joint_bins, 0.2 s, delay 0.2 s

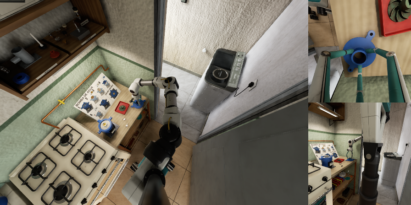R joints 72 60 -102 74 -92 61 -139, 520 -408 827, 0 0 -100, 91 -42 0, 45, tips 0 -28 198, 24 14 199, -26 16 199. Torso joints 481. Base. Camera 17 -62 1986, 28 -36 -89, -78 -62 0

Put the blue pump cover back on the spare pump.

133 132 130 134 127 134 130 43 128 128 128 128 128 128 128 128 128 128 128 128 128
